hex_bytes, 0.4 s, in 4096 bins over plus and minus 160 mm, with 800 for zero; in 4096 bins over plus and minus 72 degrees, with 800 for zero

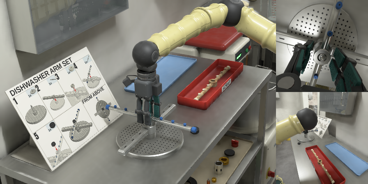R -7 802 1383, 0 100 0, 54 0 84, 50. Camera 906, -3 46 89, 100 6 0

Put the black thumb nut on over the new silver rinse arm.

7E982A5448038027E48E9
